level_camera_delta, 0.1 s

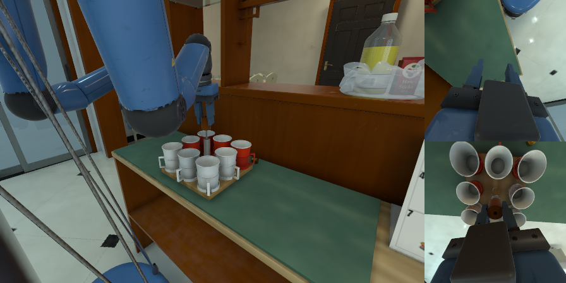R -26 183 633, 7 99 11, 89 -1 -45, 31. L -316 236 761, 1 100 0, -98 1 -21, 50. Base. Camera 393, -1 38 92, 100 2 0

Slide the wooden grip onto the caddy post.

R500503500500500500492 L500500500 B500500500
